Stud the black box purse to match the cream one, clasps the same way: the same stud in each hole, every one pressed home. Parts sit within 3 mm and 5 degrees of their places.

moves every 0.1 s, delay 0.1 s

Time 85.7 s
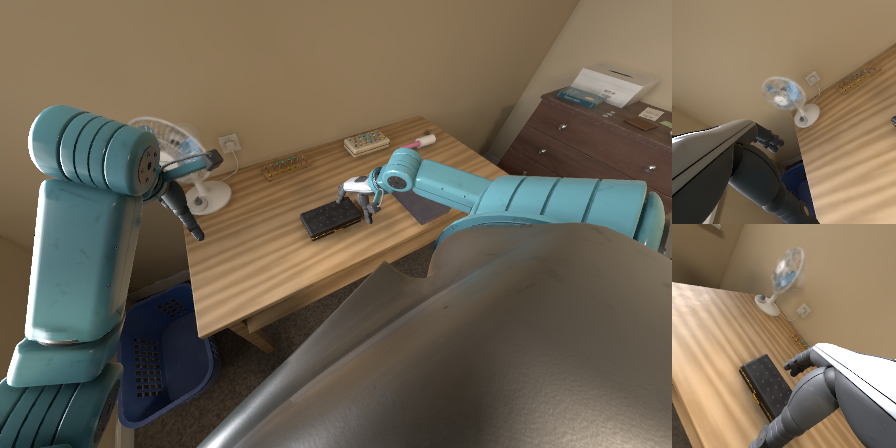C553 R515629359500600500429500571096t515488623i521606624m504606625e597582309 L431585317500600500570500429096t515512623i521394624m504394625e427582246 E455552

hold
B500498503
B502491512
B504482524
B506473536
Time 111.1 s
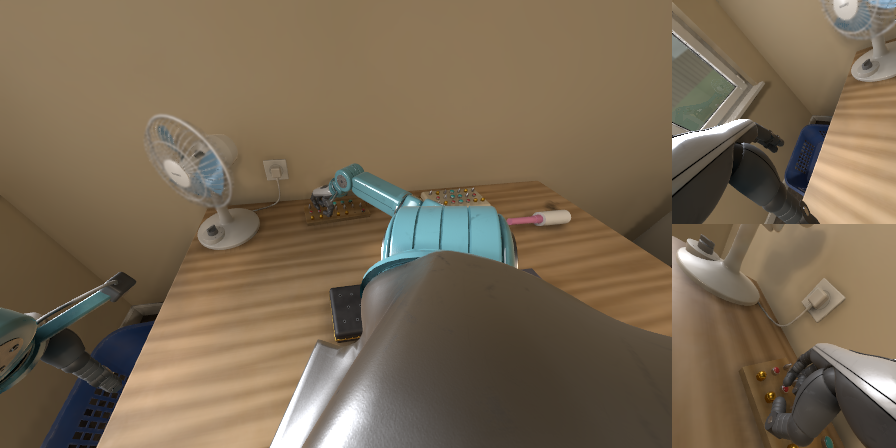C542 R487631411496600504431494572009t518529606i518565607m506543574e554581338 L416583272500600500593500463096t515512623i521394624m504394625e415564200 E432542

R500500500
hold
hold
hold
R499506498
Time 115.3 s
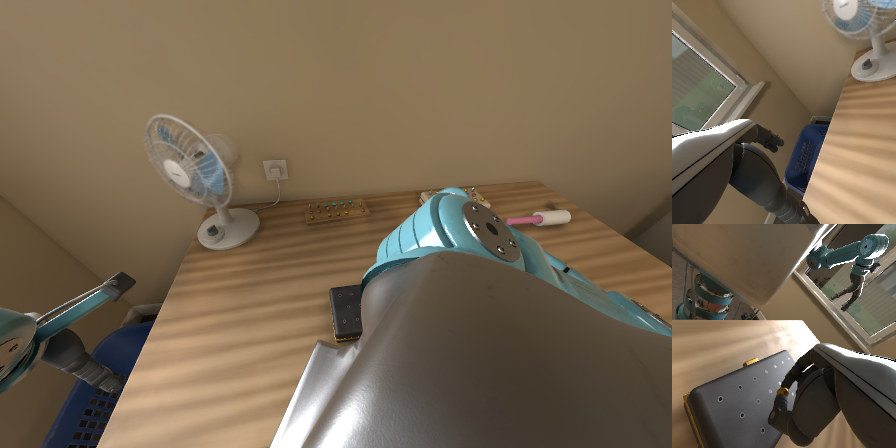C542 R537617320495600498415494448002t518534606i518558608m507544563e592575277 L416583272500600500593500463096t515512623i521394624m504394625e415564200 E432542

R512512479499486500500
R507507488499492499500
R504503495
R501501499500499500500
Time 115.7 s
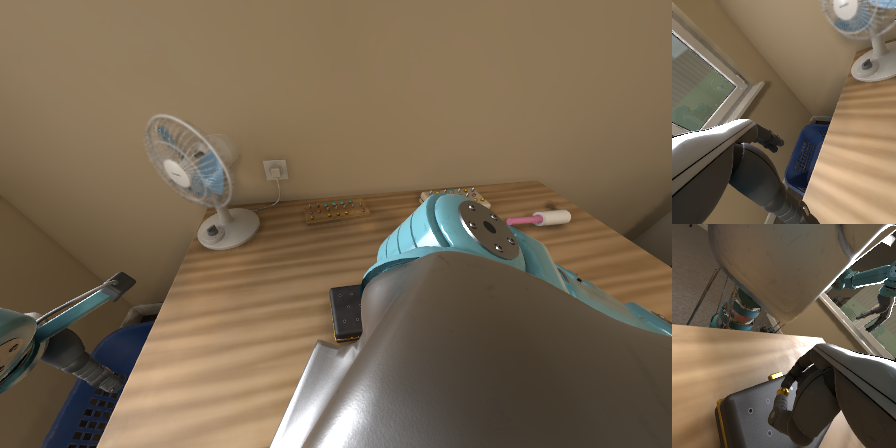C542 R542621312496600496425494434002t518534606i518558608m507544563e592573272 L416583272500600500593500463096t515512623i521394624m504394625e415564200 E432542

hold
hold
R499504499
R499508499
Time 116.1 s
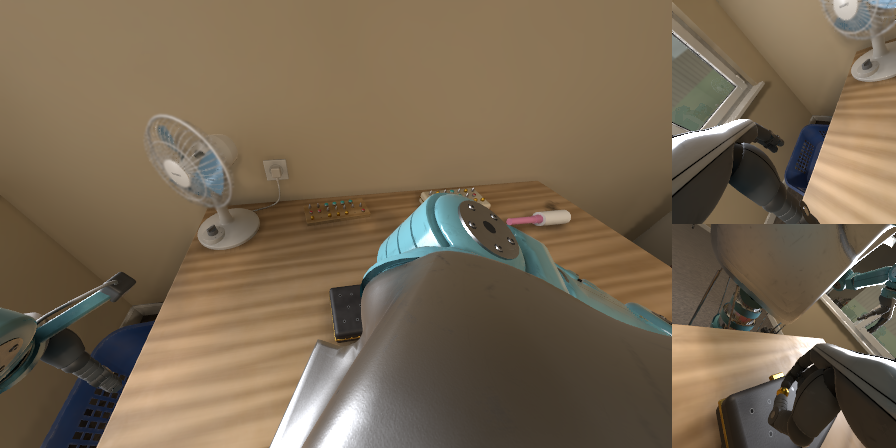C542 R542621312495600496425494434002t518534606i518558608m507544563e593573272 L416583272500600500593500463096t515512623i521394624m504394625e415564200 E432542

R499509499
R500507500
R500504500
R500503500
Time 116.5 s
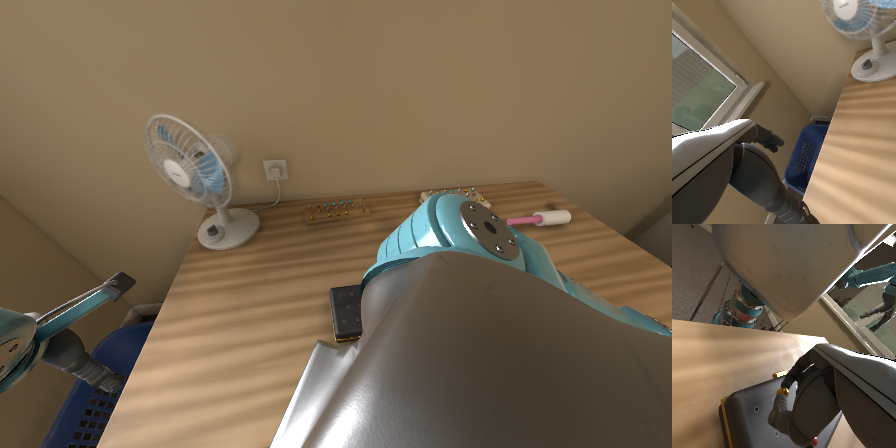C542 R541624312495600496425494434002t518534606i518558608m507544563e592574271 L416583272500600500593500463096t515512623i521394624m504394625e415564200 E432542

hold
hold
hold
R500501501
R500503502
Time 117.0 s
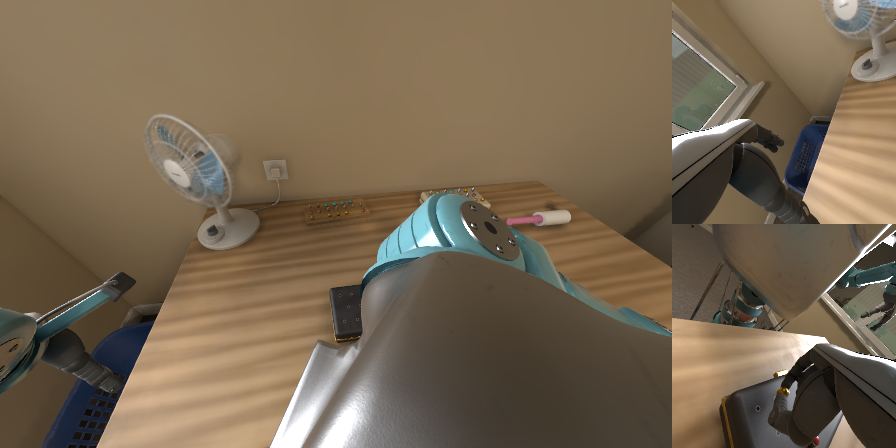C542 R541625312495600496425494434002t518534606i518558608m507544563e592574271 L416583272500600500593500463096t515512623i521394624m504394625e415564200 E432542

R500505502
R500505501
R500503500
hold
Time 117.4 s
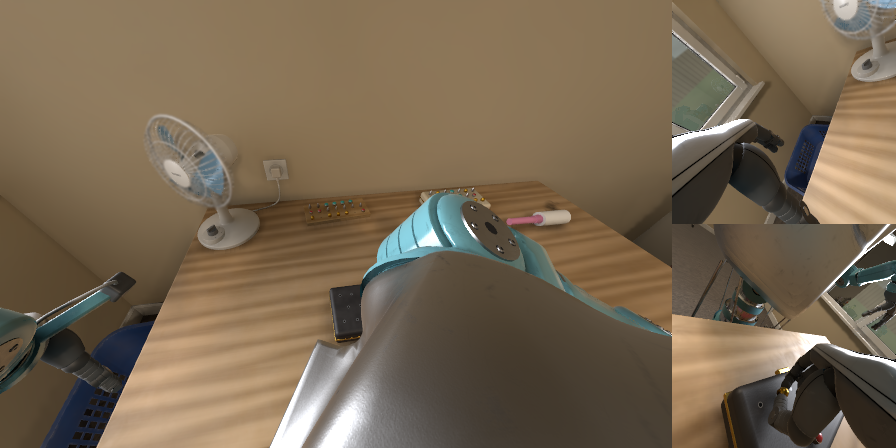C542 R541627312495600496425494434002t518534606i518558608m507544563e591575272 L416583272500600500593500463096t515512623i521394624m504394625e415564200 E432542

hold
R500503500
R500506500
R500506500
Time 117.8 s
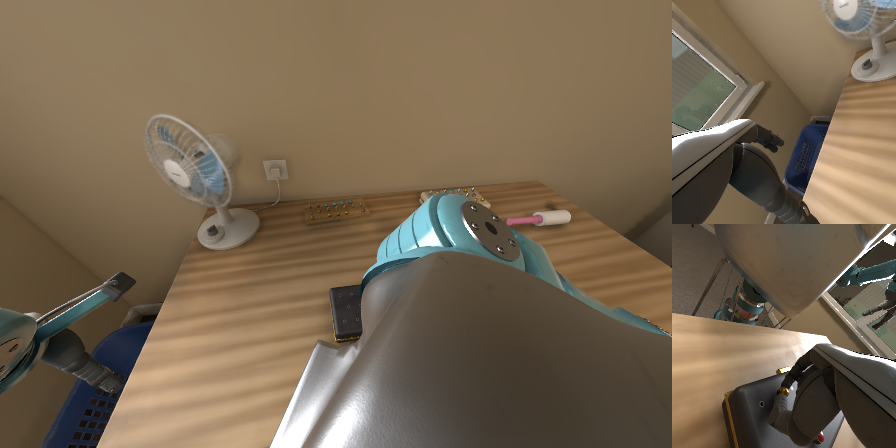C542 R541628312495600496425494434002t518534606i518558608m507544563e591575272 L416583272500600500593500463096t515512623i521394624m504394625e415564200 E432542

Rt502505498m500501500
R500500500
R501497500
R501497500
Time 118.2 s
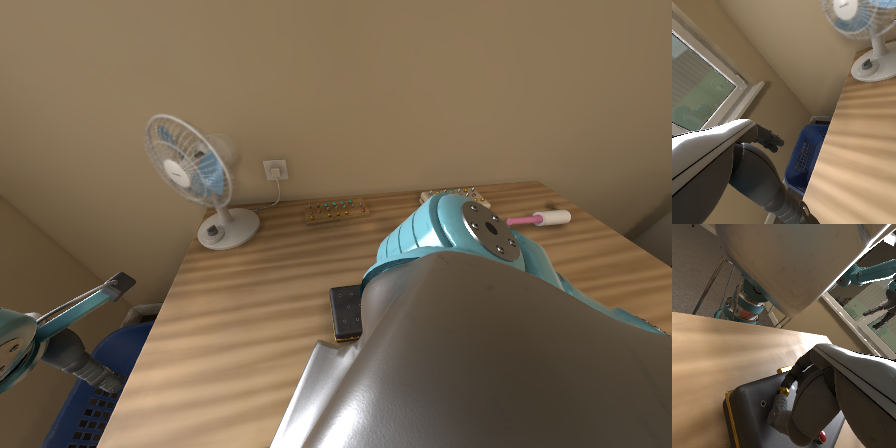C542 R541628312495600496425494434003t518534606i518558608m507545563e591576271 L416583272500600500593500463096t515512623i521394624m504394625e415564200 E432542

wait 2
R500499500
hold
Rt500503499i500497499
Rt499500500i500500501
Rt500499500i500501500
Rt500498500i500502499
Rt500497500i500502499
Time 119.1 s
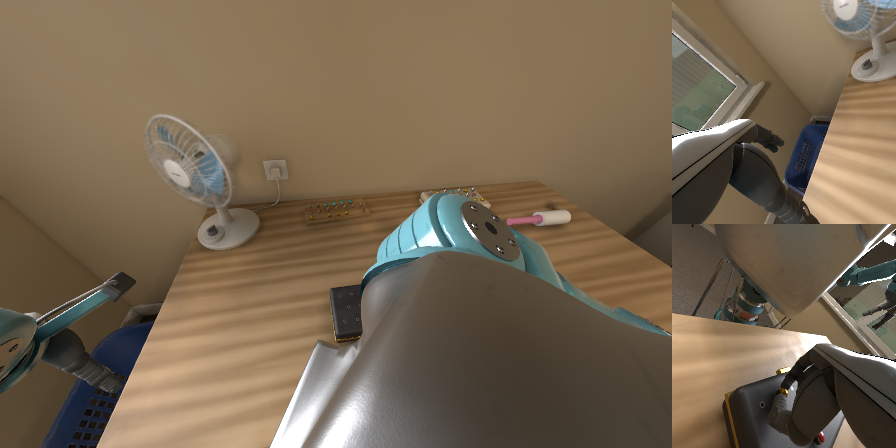C542 R541627312495600496425494434004t518533607i518559609m507545563e591575271 L416583272500600500593500463096t515512623i521394624m504394625e415564200 E432542

Rt500497500i500503500
Rt500497500i500505500m500499504
Rt499499500i499504500m500500506
Rm500500506
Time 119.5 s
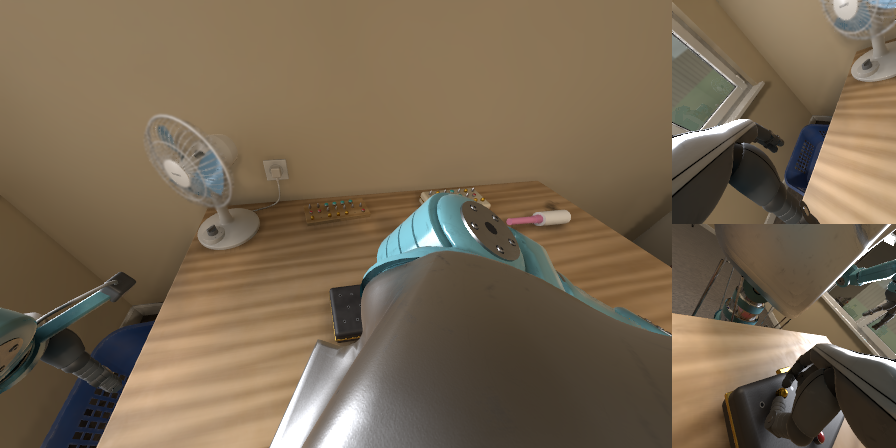C542 R541627312495600496425494434010t518529606i518563608m507544565e591575271 L416583272500600500593500463096t515512623i521394624m504394625e415564200 E432542

Rm500500506
R500496500m500499505
R500490501
R499483503500502500500
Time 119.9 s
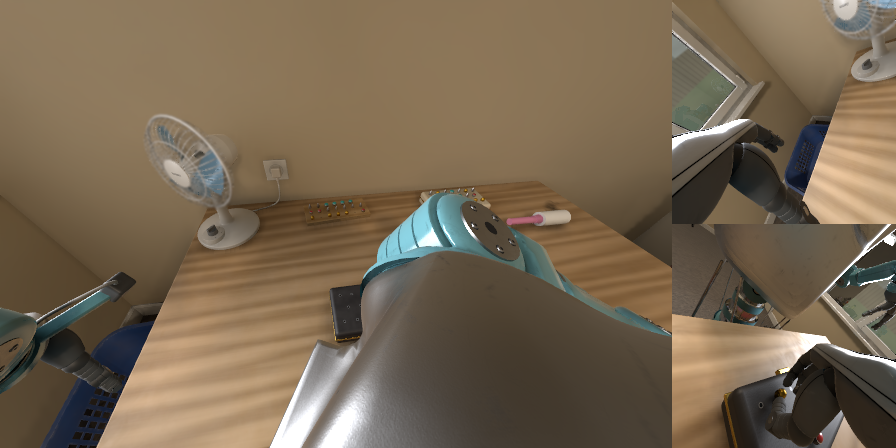C542 R541626312495600496425494434010t518529607i517565608m507544573e591575271 L416583272500600500593500463096t515512623i521394624m504394625e415564200 E432542

R497475506500505500500m500500501
R491474514500508500500
R482479528500510500500
R475488540500512500500
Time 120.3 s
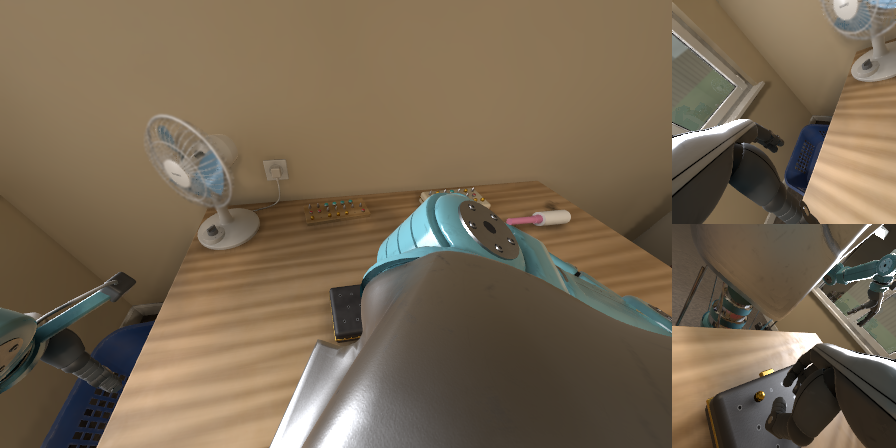C542 R539617317495600497420494441010t518529607i517565608m507544574e593573274 L416583272500600500593500463096t515512623i521394624m504394625e415564200 E432542

R472496546500513500500
R472501548500513500500
R472502549500513500500
R471502549500513500500
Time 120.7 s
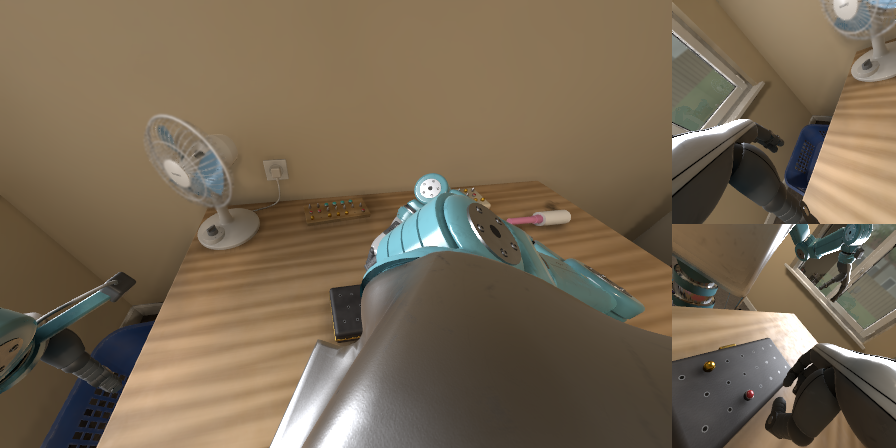C542 R527615336495600497410494456010t518529607i517565608m507544574e590576292 L416583272500600500593500463096t515512623i521394624m504394625e415564200 E432542

R470500548501513501500
R469499548501513501500
R470499549501513500500
R471499549501513500500
